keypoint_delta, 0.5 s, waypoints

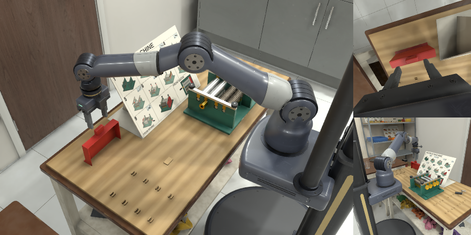R -268 865 899, 0 100 0, 55 0 83, 62. Base. Camera 1791, 1 69 73, 100 -1 0

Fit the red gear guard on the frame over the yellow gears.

R499546500498500496503500504 B500500500
